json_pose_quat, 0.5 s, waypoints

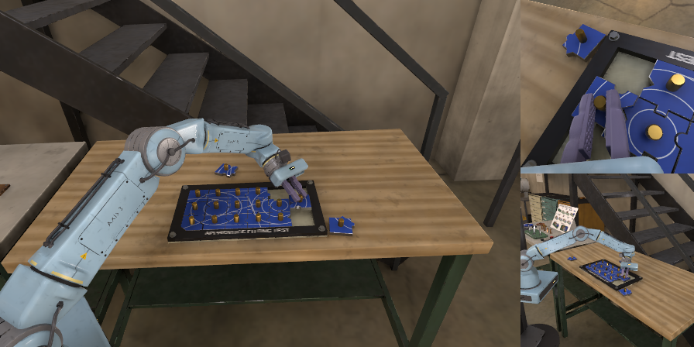R 706 -6 44, -6 -86 -50, -100 7 -1, 13. Base. Camera 178 -485 594, 54 63 -56, 75 -66 -3
{"arm": {"position": [0.706, -0.006, 0.044], "rotation": [0.362, 0.591, -0.635, 0.342], "gripper": 0.013}, "base": [0.000, 0.000, 0.000]}

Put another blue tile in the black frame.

{"arm": {"position": [0.707, -0.008, 0.038], "rotation": [0.357, 0.599, -0.627, 0.346], "gripper": 0.000}}
